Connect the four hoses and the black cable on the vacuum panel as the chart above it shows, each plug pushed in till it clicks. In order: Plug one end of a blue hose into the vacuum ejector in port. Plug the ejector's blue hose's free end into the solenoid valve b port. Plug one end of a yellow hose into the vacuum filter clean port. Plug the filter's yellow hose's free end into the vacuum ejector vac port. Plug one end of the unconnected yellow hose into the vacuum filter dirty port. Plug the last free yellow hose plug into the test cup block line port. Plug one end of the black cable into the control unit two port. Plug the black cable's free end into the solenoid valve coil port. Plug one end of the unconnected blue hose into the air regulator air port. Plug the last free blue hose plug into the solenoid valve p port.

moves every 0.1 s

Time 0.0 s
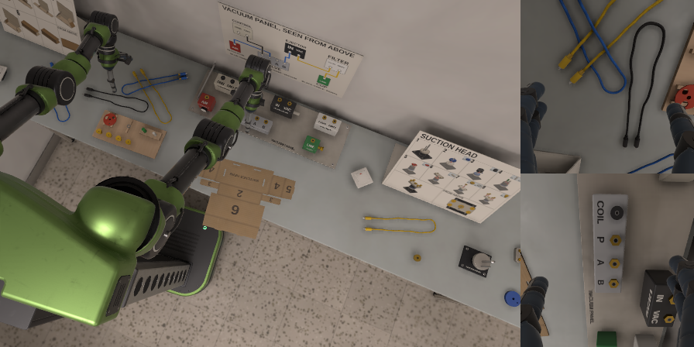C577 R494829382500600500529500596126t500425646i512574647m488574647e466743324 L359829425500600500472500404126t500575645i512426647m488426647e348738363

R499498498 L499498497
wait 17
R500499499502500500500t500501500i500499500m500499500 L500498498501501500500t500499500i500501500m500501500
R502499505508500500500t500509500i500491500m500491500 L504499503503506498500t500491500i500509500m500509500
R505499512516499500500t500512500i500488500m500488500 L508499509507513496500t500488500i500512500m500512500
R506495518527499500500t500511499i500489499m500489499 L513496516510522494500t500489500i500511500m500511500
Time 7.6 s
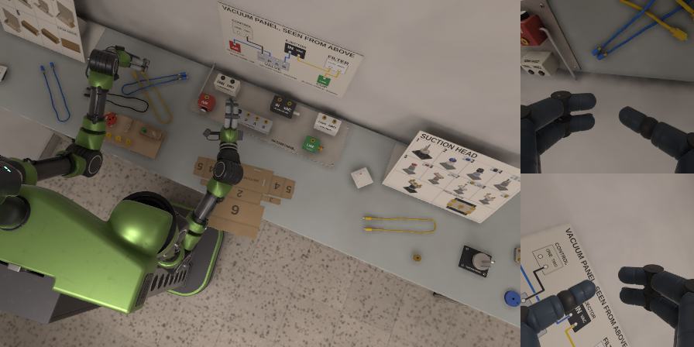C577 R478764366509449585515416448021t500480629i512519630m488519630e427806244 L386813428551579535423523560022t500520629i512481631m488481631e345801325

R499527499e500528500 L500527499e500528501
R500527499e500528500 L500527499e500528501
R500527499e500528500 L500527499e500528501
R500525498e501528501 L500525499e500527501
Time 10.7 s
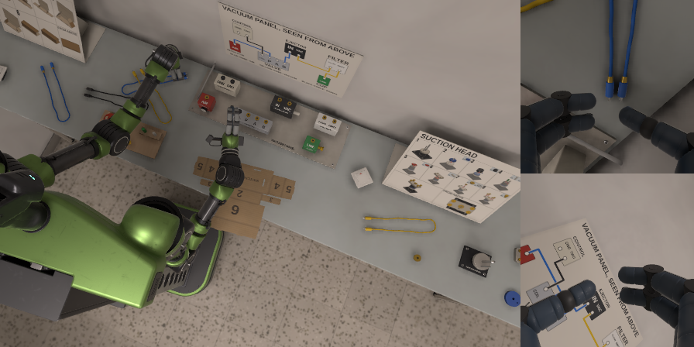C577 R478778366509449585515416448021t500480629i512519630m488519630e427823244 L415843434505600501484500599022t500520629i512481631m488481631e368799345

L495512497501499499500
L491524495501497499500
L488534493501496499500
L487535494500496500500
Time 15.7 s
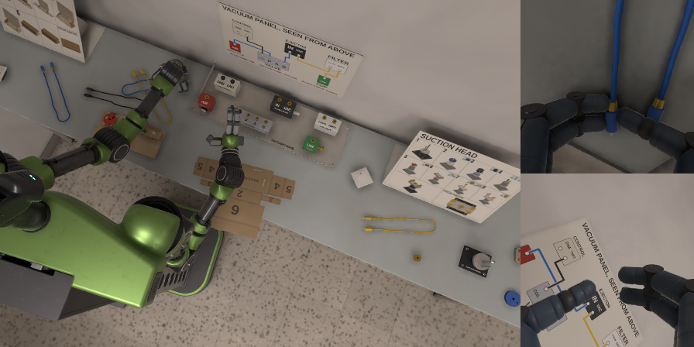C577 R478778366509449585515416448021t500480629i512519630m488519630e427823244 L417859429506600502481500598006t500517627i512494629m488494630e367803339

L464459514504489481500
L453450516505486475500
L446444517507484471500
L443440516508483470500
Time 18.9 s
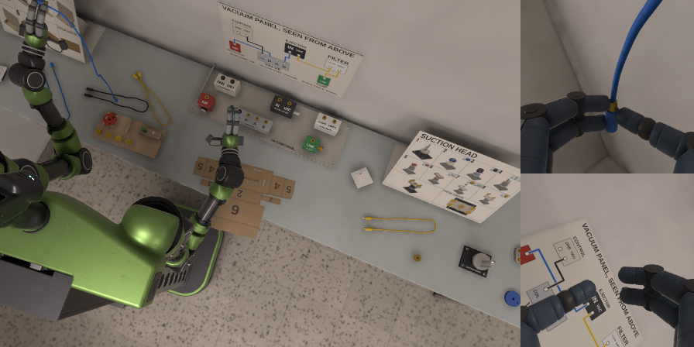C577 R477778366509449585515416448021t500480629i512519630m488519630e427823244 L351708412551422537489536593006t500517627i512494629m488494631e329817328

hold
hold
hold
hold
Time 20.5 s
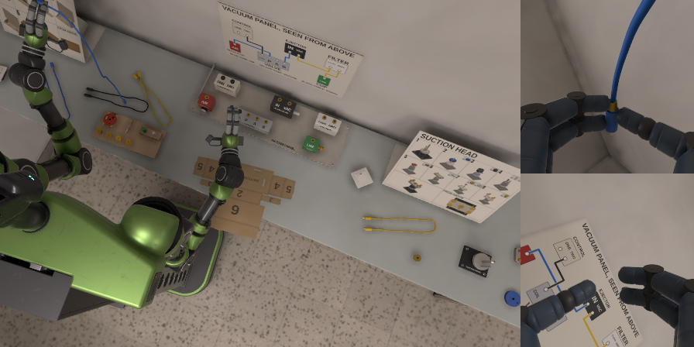C577 R477778366509449585515416448021t500480629i512519630m488519630e427823244 L351708412551422536489536593006t500517627i512494629m488494631e329817327

hold
hold
hold
hold
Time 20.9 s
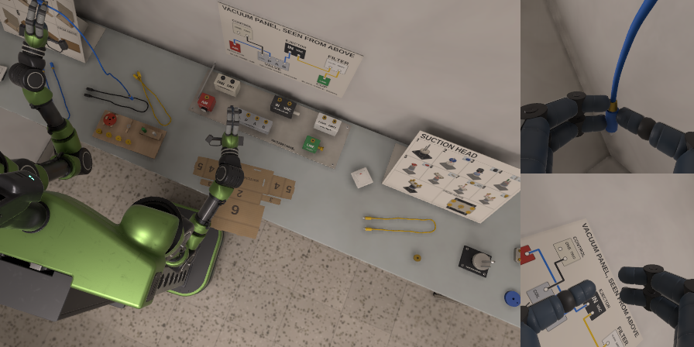C577 R477778366509449585515416448021t500480629i512519630m488519630e427823244 L351708412551422536489536593006t500517627i512494629m488494631e329817327

hold
hold
hold
hold
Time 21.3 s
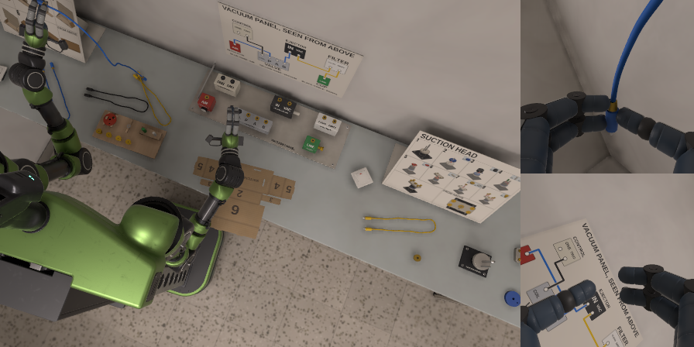C577 R477778366509449585515416448021t500480629i512519630m488519630e427823244 L351708412551422536489536593006t500517627i512494629m488494631e329817327

hold
hold
hold
hold
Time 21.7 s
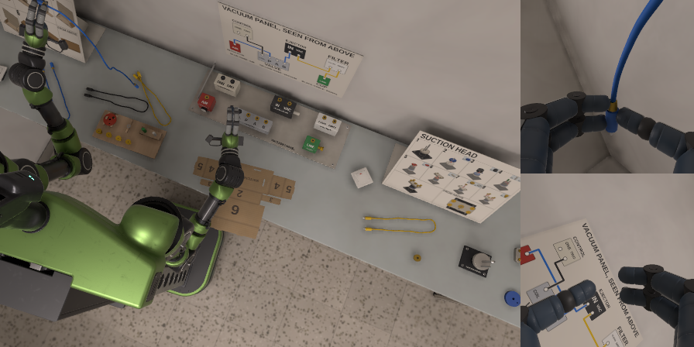C577 R477778366509449585515416448021t500480629i512519630m488519630e427823244 L351708412551422536489536593006t500517627i512494629m488494631e329817327

hold
B500499500
B499492498
B497481496
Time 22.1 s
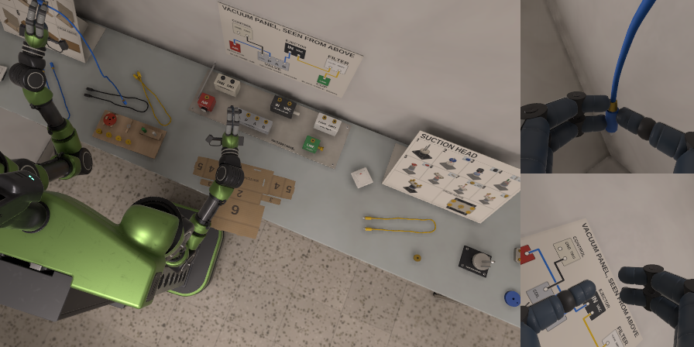C577 R478778366509449585515416448021t500480629i512519630m488519630e428823244 L352708412551422536489536593006t500517627i512494629m488494631e330817327

L504498497 B494468493
B492457491
B491448489
B490442487
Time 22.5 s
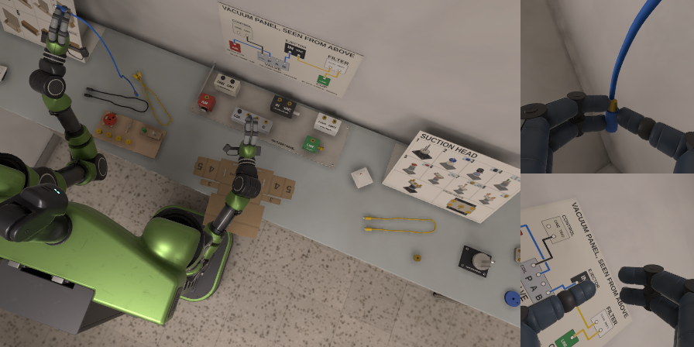C577 R493778357511449585514416448021t500480629i512519630m488519630e443823235 L368708406552422535491536593006t500517627i512494629m488494631e348817321

B488438486
B488435486
B488436486
B489439487
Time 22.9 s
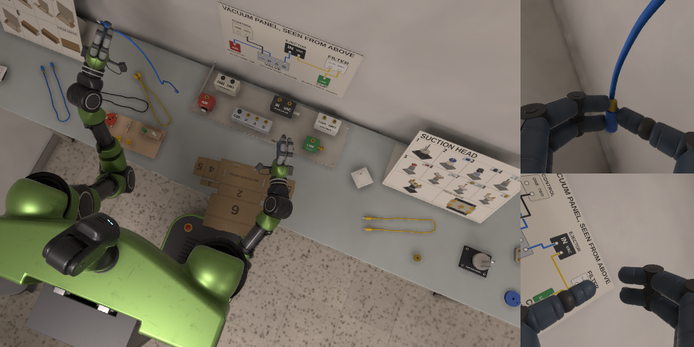C577 R525778337515449584512416447021t500480629i512519630m488519630e467823219 L402708392554422533495536593006t500517627i512494629m488494631e374817309

B490444488
B492450489
B493460491
B495471494
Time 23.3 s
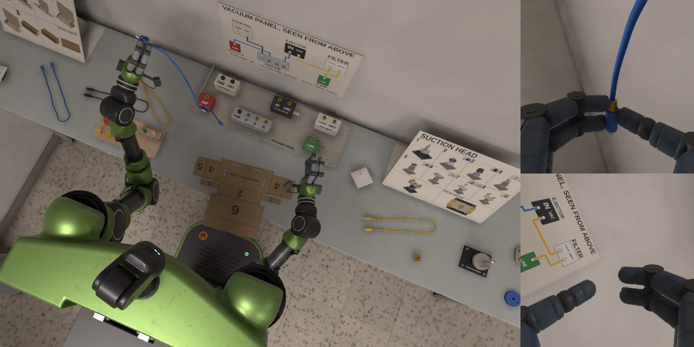C577 R548778322517449584510416446021t500480629i512519630m488519630e485823207 L428708381555422531498536593006t500517627i512494629m488494631e396817300

B497483496
hold
hold
R497499500
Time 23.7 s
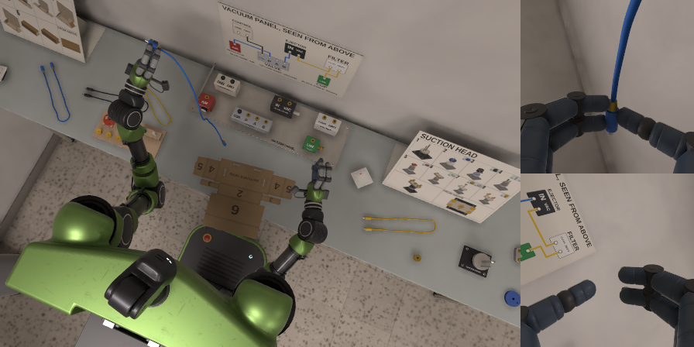C577 R552778320518449584510416447021t500480629i512519630m488519630e489823204 L431708379555422531499536593006t500517627i512494629m488494631e400817298

hold
hold
hold
hold
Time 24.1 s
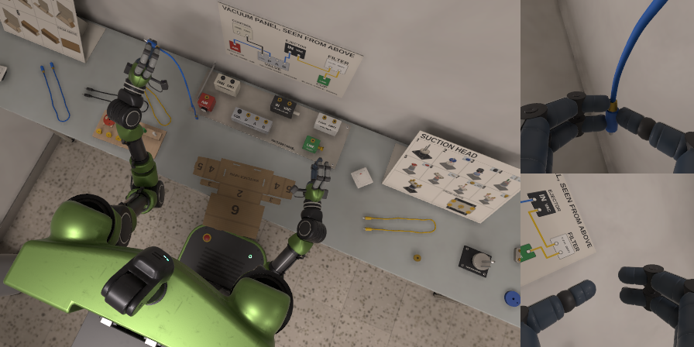C577 R552778320518449584510416447021t500480629i512519630m488519630e488823204 L431708379555422531499536593006t500517627i512494629m488494631e400817298

hold
hold
hold
L512507492497505497500
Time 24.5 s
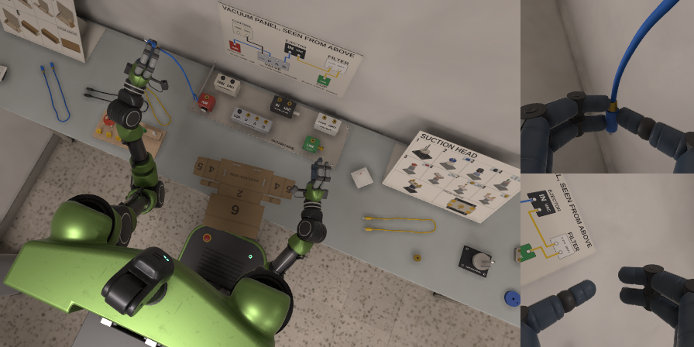C577 R551778320518449584510416447021t500480629i512519630m488519630e489823204 L431708379555422531499536593006t500517627i512494629m488494631e400817298

L525517486494510494500
L542528477489517490500
L552537472486522488500
L559542468483525487500
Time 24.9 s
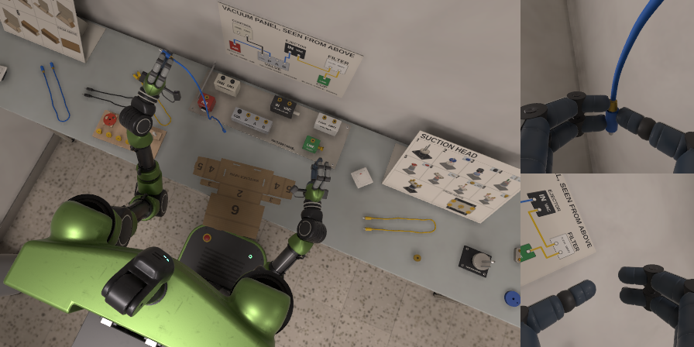C577 R551778320518449584510416447021t500480629i512519630m488519630e488823204 L441715374552420530516544588006t500517627i512494629m488494631e403820289

L562545466481527487500
L562545465480527487500
L562547466479527487500
L562548467478527487500
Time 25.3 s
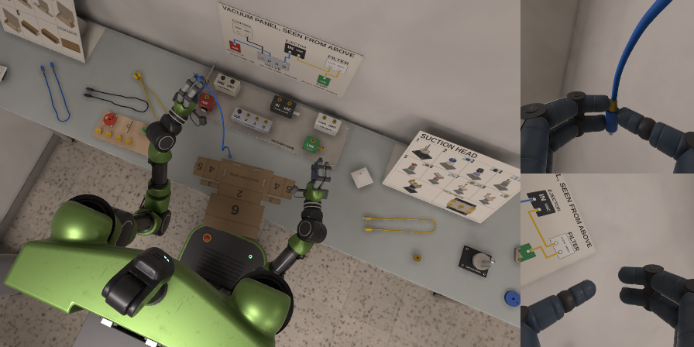C577 R551778320518449584510416446021t500480629i512519630m488519630e489823204 L461730364549419533546556569006t500517627i512494629m488494631e404823274

L562550470476526488500
L560553476474525488500
L558557483473523488500
L552561497471520489500
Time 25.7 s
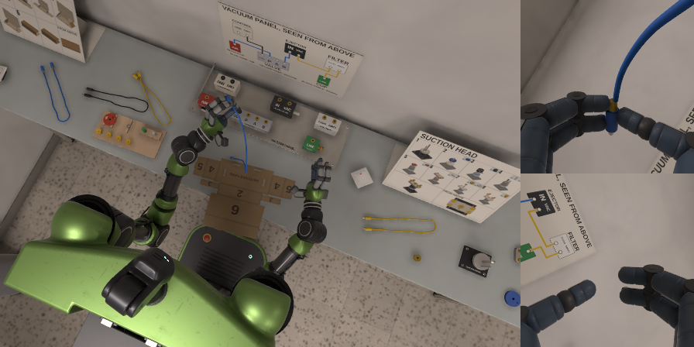C577 R552778320518449584510416446021t500480629i512519630m488519630e489823204 L480746356548423541569562536006t500517627i512494629m488494631e402824265

L547565509470517489500
L540566522469514491500
L536566530469511491500
L532565535469508492500
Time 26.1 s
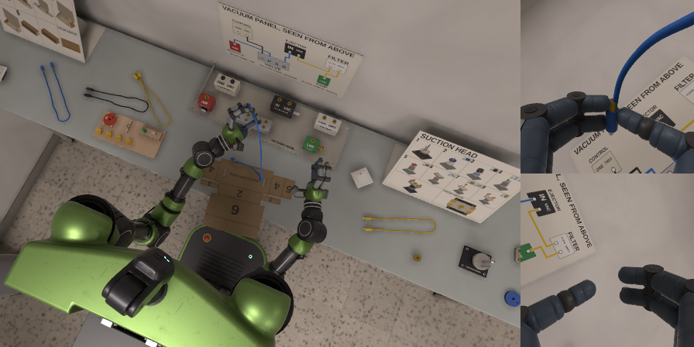C577 R552778320518449584510416447021t500480629i512519630m488519630e489823204 L494767362548433557580560503006t500517627i512494629m488494631e403824266

L530566538469507492500
L528565540469505492500
L527565542469505493500
L526563543469504493500
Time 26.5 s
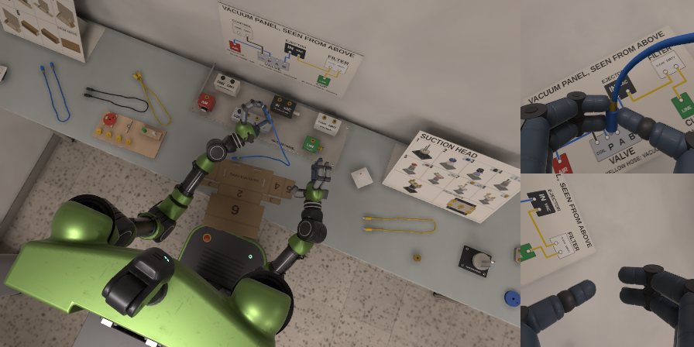C577 R552778320518449584510416447021t500480629i512519630m488519630e489823204 L504788375547451574585549479006t500517627i512494629m488493631e409823272

L526563544468503493500
L525562544467502492500
L525562545467502492500
L526560547465502491500
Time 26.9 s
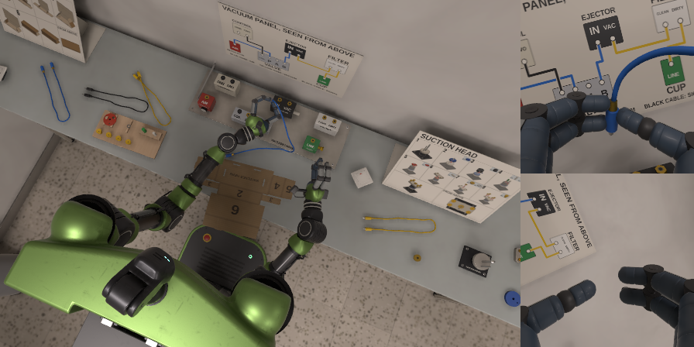C577 R552778320518449584510416447021t500480629i512519630m488519630e489823204 L512809389546475585587531462006t500517627i512494629m488493631e416821281

L526557547465501491500
L522547540469500493500
L516535530476500495500
L509520518485500497500
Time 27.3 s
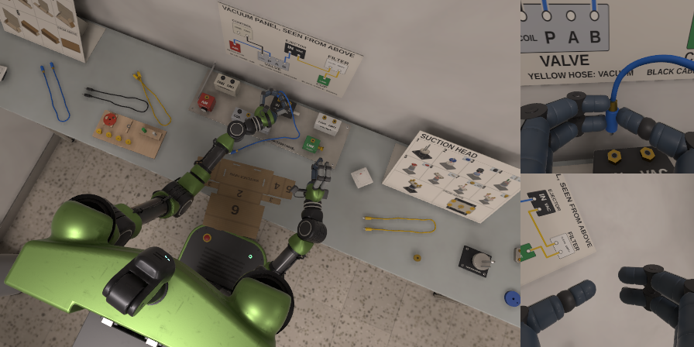C577 R552778320518449584510416447021t500480629i512519630m488519630e488823204 L520826403546501589589509455006t500517627i512494629m488493631e425815293

hold
hold
hold
L499499500499500500500
